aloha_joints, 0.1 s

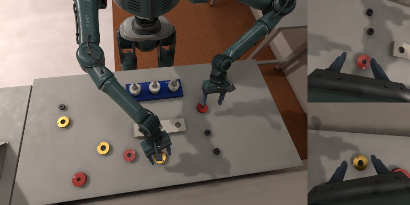R joints 77 4 -101 44 -104 45 28, 678 -18 62, 46 19 -87, 34 -94 -2, 71. L joints 81 63 -110 119 -139 56 75, 462 267 71, 50 -1 -87, 0 -100 1, 72. Torso joints 467. Base. Camera 729 -79 787, -39 8 -92, 13 99 3
[1.406, 1.102, -1.912, 2.071, -2.434, 0.973, 1.309, 0.65, 1.351, 0.066, -1.760, 0.761, -1.811, 0.788, 0.495, 0.65, 0.467, 0.000, 0.000, 0.000]

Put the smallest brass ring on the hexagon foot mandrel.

[1.407, 1.102, -1.912, 2.071, -2.433, 0.974, 1.309, 0.65, 1.341, 0.065, -1.762, 0.755, -1.815, 0.778, 0.494, 0.65, 0.467, 0.000, 0.000, 0.000]
